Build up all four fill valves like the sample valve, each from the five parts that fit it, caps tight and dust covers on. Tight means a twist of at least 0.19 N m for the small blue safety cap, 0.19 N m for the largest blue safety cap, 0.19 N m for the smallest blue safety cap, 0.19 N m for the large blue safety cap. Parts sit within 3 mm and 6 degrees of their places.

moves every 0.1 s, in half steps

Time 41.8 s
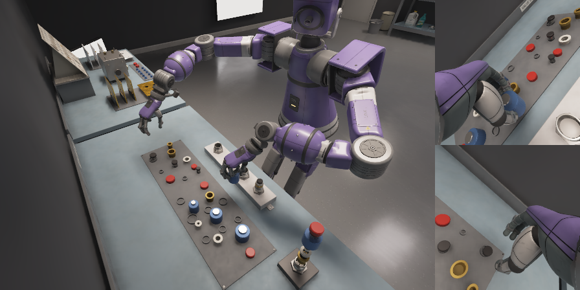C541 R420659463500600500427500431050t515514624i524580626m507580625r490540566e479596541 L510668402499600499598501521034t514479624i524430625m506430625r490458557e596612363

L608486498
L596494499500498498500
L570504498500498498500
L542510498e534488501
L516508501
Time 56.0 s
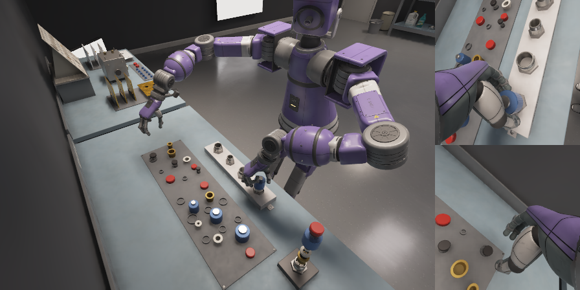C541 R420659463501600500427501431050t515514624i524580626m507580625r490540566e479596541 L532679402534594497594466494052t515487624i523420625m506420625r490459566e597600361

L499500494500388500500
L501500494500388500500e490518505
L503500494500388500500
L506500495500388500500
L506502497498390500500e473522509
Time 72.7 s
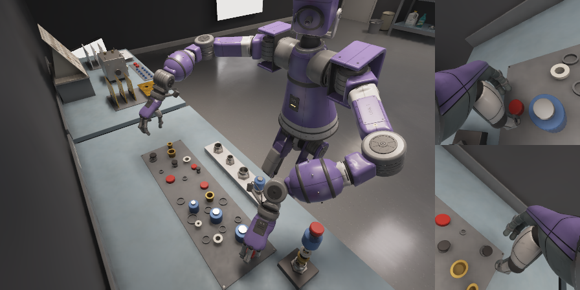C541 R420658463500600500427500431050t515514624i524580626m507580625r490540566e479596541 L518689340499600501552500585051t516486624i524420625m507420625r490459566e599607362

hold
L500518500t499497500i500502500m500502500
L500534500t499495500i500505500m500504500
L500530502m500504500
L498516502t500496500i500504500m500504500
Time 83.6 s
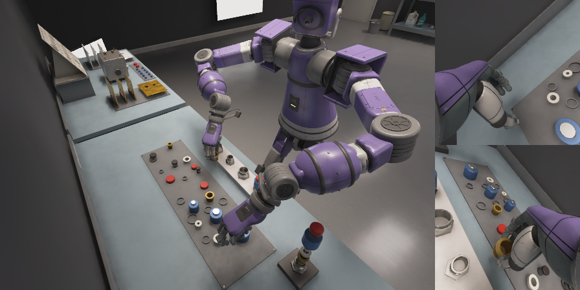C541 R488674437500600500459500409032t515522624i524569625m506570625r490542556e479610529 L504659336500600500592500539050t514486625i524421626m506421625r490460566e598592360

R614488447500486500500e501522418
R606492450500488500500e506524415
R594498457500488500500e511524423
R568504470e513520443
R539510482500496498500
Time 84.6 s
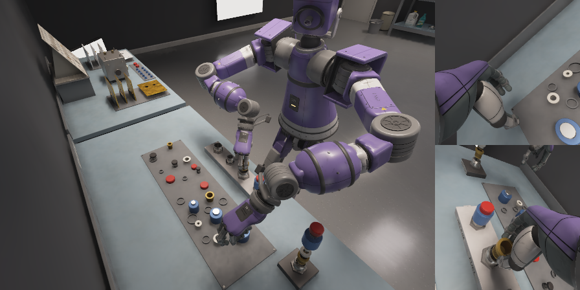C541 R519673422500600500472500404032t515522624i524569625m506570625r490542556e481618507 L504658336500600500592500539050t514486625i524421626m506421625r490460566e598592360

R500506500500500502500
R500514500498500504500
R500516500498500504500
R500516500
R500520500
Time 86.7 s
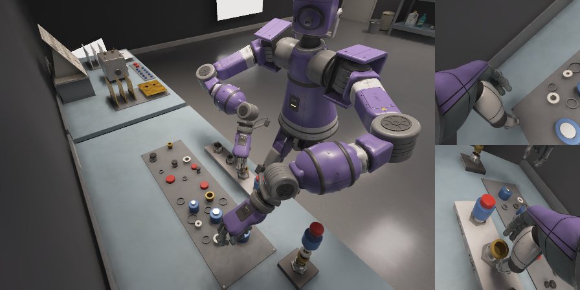C541 R516677423499600500471500404050t514514625i524580626m506579626r490541561e481619510 L504658336500600500592500539050t514486625i524421626m506421625r490460566e598592360

R413488538
R402502545500504500500r500500503
R396512548500504500500t501500500e495470577
R396516548500504500500r500500501e498470568
R396520546500504500500e501476558
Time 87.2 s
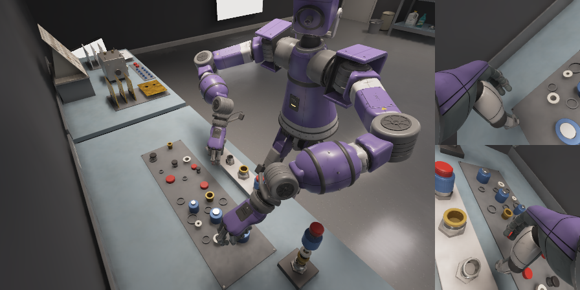C541 R490677435500600500468500405050t515514625i523580626m506579626r490540566e479610529 L504658336500600500592500539050t514486625i524421626m506421625r490460566e598592360

R400524545500504500500e502482548
R398526546500504500500
R400528545500504500500
R406528543500504500500
R417528538500504500500
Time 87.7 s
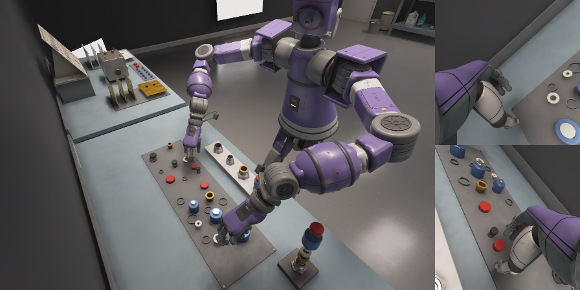C541 R464684447501600500465501406050t515514625i523580626m506579626r490540566e480607538 L504658336500600500592500539050t514486625i524421626m506421625r490460566e598592360

R440522528
R465516517
R485508507500502502500
R496504500
hold
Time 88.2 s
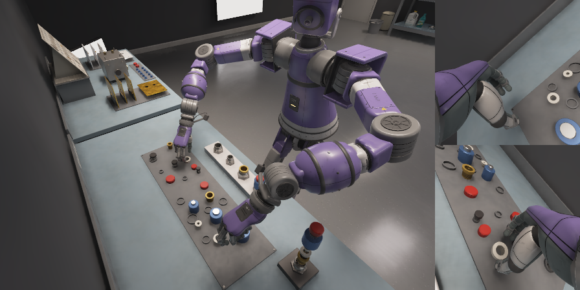C541 R455688451500600500463500407050t515514625i523580626m506579626r490540566e480607539 L504658336500600500592500539050t514486625i524421626m506421625r490460566e598592360

hold
R500518500t500503500i500497500m500497500
R500534500t500505500i500495500m500494500e499510486
R500530500t500505500i500495500
R500516500t500505500i500495500m500494500
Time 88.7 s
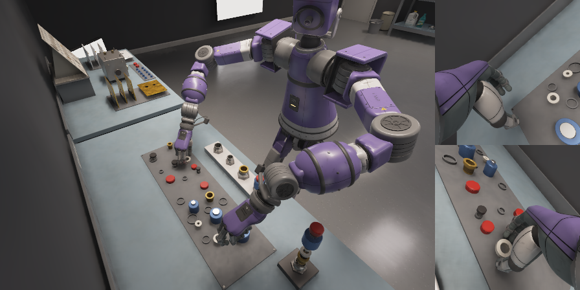C541 R455693451500600500463500407041t515518625i523575626m506574626r490540566e480609537 L504659336500600500592500539050t514486625i524421626m506421625r490460566e598592360

R500508500t500504500i500494500m500494500
Rt500504500i500494500m500494500
R500500500t500504500i500494500m500494500
Rt499500500i500494500m500499500
Rt500501499i500499499m500498499
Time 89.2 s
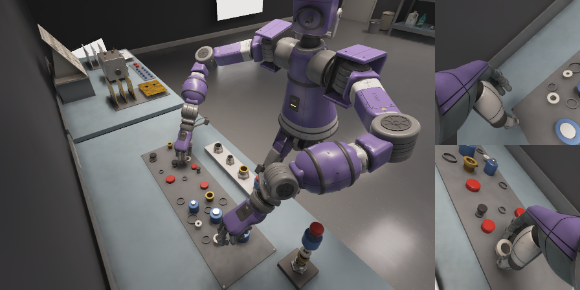C541 R455694451500600500463500407032t515521625i524567626m506568626r490540566e480609537 L504658336500600500592500539050t514486625i524421626m506421625r490460566e598592360

Rt500508498i500498499m500496498r500500499
Rt501514497i500496499m500494498r500500497
R500498500
R500486500t501511498i499495499r500500497
R504472498t501511498m500494498r500500497
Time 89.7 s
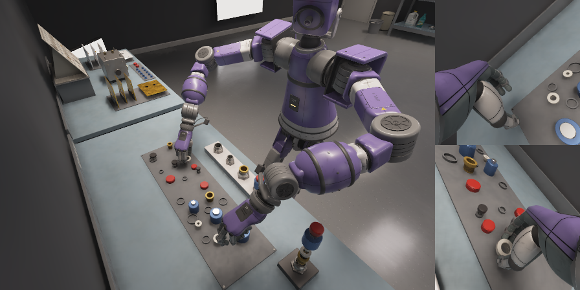C541 R455693451500600500463500407030t515523624i524567626m506568626r490540563e480609537 L504659336500600500592500539050t514486625i524421626m506421625r490460566e598592360

R533464485500498500500r500500497
R564460470500496498500
R585460460t501512498r500501497
R596460457500496500500t501513498i499494499m499493498
R600462455t501515497i499493498m499492497r500501497
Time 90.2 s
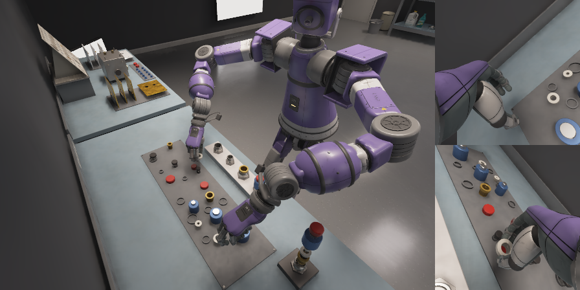C541 R472682443500600500465500406030t516523624i524567626m506568626r490541558e480608537 L504658336500600500592500539050t514486625i524421626m506421625r490460566e598592360

R600464455500496500500e495506462
R602468454500496500500r499501498e493506450
R604468452500496500500
R602474454502496500500
R602478454500494500500
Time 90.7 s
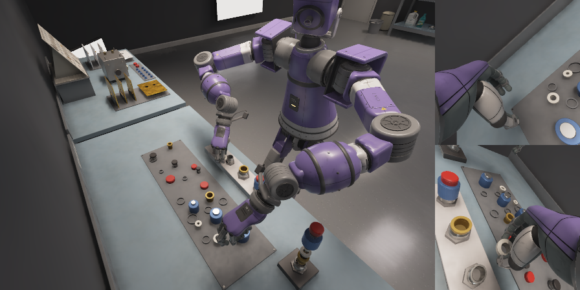C541 R500674431500600500468500405029t516523624i524567625m506567625r489542556e479612523 L504659336500600500592500539050t514486625i524421626m506421625r490460566e597592360

R596488457e507520421
R587496460500496498500
R560508472
R531516487
R510514495
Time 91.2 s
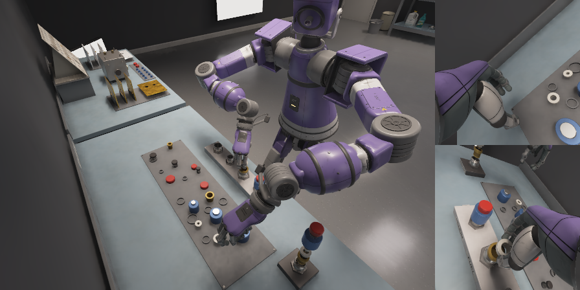C541 R519674422501600500471500404029t516523624i524567625m506567625r489542556e481617507 L504658336500600500592500539050t514486625i524421626m506421625r490460566e598592360

R504506500
hold
hold
R498506498
R498514498
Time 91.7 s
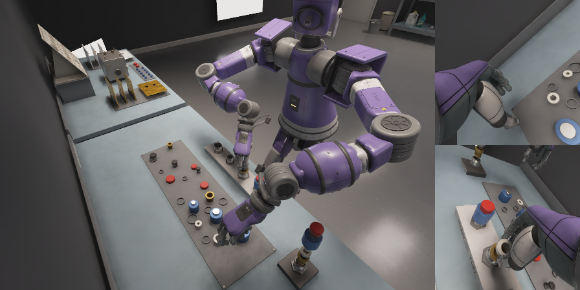C541 R519675422501600500471500404029t516523624i524567625m506567625r489542556e482618507 L504658336500600500592500539050t514486625i524421626m506421625r490460566e598592360

R498516498
R498514498
R500512500
R502512500
R500508500
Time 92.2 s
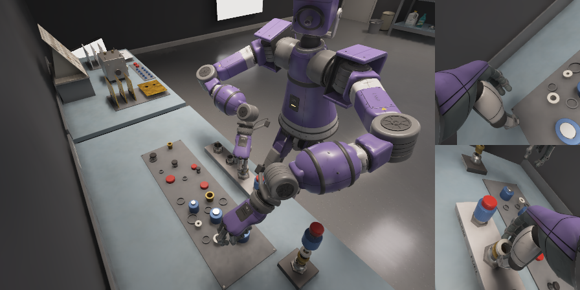C541 R519678422501600500471500404029t516523624i524567625m506567625r489542556e482620507 L504658336500600500592500539050t514486625i524421626m506421625r490460566e598592360

hold
hold
hold
Rt500508499i500497499m500496499
R500500500500502502500t500501500i500499500m500499500
R500500500500504502500t500499500i500501500m500501500
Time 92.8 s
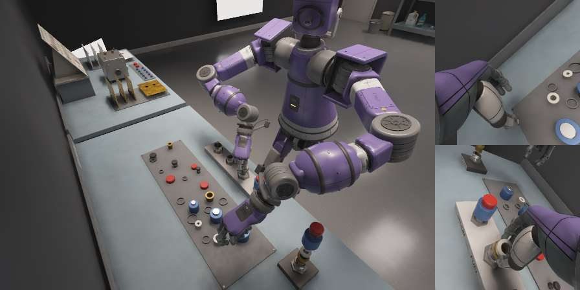C541 R519679422500600500471500404031t515522625i524567625m506568626r489542556e483621507 L504658336500600500592500539050t514486625i524421626m506421625r490460566e598592360

Rt500499500i500502500m500502500
Rt500498500i500502500m500502500
R500498500500498498500t500498500i500503500m500503500
R498488500t500494500i500508500m500508500r500499504
R486478503500498500500t500496500r500499505
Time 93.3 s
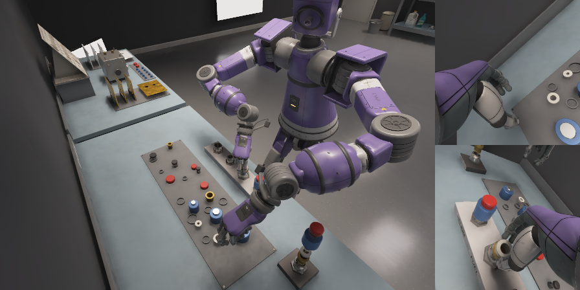C541 R519678422501600500470500405039t515518625i524572625m506573626r489542557e482620507 L504658336500600500592500539050t514486625i524421626m506421625r490460566e598592360

R453484516500502502500t500498500r501499505e485470532
R416496530500506500500r501499506
R393504536500506500500
R381506539500508500500r500500504
R375508542500510500500r500500502
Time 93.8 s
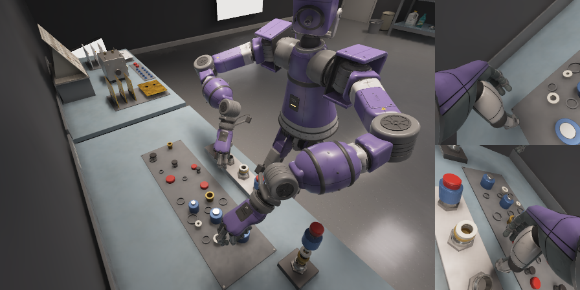C541 R496677429500600500466500406046t515516625i524577625m506578626r490540565e479613522 L504659336500600500592500539050t514486625i524421626m506421625r490460566e598592360

R379508541500508500500e497470555
R379508539500508500500e498470542
R379510539500510500500e499476534
R379512541500510500500
R377512541500508500500
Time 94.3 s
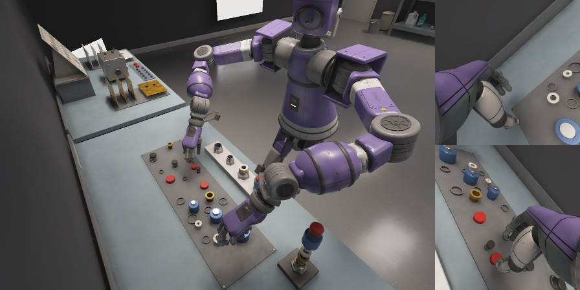C541 R464679440501600500458501409046t515516625i524577625m506578626r490540566e479606533 L504659336500600500592500539050t514486625i524421626m506421625r490460566e598592360

R379510539500508500500
R379512541500510500500
R379514541500510502500
R379514539500508502500
R387514536500508502500
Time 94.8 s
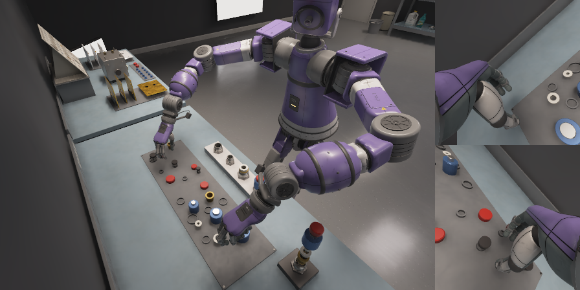C541 R431683451501600500451501413046t515516625i524577625m506578626r490540566e478607531 L504658336500600500592500539050t514486625i524421626m506421625r490460566e598592360

R399514533500508502500
R428514525
R457512516500502500500
R481506508
hold
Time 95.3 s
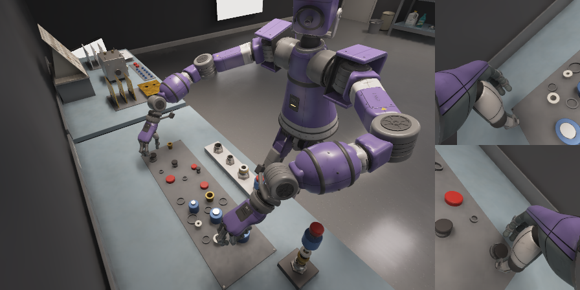C541 R414686457501600500448501415046t515516625i524577625m506578626r490540566e479613522 L504658336500600500592500539050t514486625i524421626m506421625r490460566e598592360

hold
R500500498
hold
R500502498t500503500i500497500m500496500
R498516500t500506500i500495500m500494500
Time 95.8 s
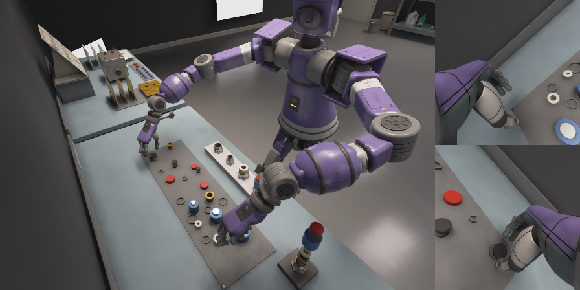C541 R414686457501600500448500415043t515518625i524575625m506575626r490540566e479613522 L504658336500600500592500539050t514486625i524421626m506421625r490460566e598592360

R498532500i500495500m500494500
R500530500t500505500i500495500m501494500
R500518500t500505500i500495500m501494500
Rt499505500i500495500m500494500
R500504500t499505500i500495500m500494500
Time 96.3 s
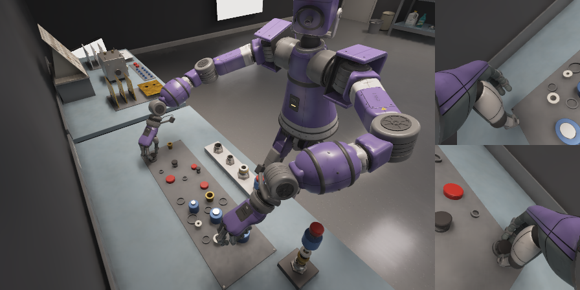C541 R414691457501600500448500415027t515525625i524568625m506567626r490540566e480616519 L504658336500600500592500539050t514486625i524421626m506421625r490460566e598592360

Rt500501499i500495500m500499499
Rt500505499i499499500m500497499
Rt501511498i499497499m500495498r500500498
Rt501515496i499495498m499493497r500500497
Rt501511498i499496499m499494498
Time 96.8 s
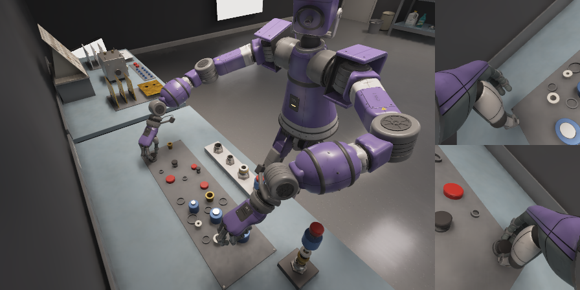C541 R414691457501600500448501415025t515526624i524567625m506566626r490540564e480617519 L504659336500600500592500539050t514486625i524421626m506421625r490460566e598592360

R500498500r500500497
R500486500t501510498i499495499m500494498r500500497
R504472498r500500497e492474519
R531460489500498502500
R566458478500494500500t500510497r500501497
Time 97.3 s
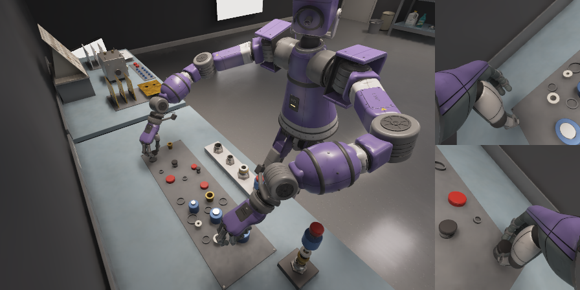C541 R417686456500600500448500414025t515526625i523567626m506566626r490540560e478612523 L504659336500600500592500539050t514486625i524421626m506421625r490460566e598592360

R594460471500492500500t500512497m500493498
R607464466500492500500t500513496i500494498r500501497
R611468464500492498500t500515496i500493498m500492497
R609470462500492498500i499493498r499501499
R611472462500492498500
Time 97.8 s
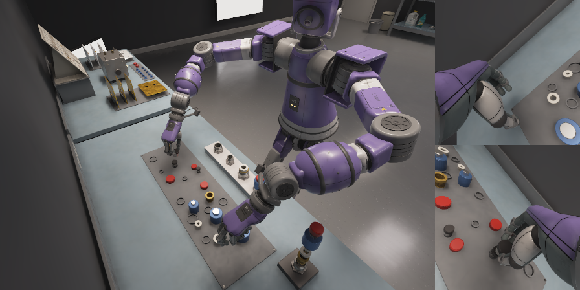C541 R447676446500600500455500411024t515527624i524566625m506566626r490542556e478602534 L504658336500600500592500539050t514486625i524421626m506421625r490460566e598592360

R609476464500494498500t501514496r500501499e500490500
R611476464500492498500
R611476462500492498500
R611480464502492498500
R611480464500492500500
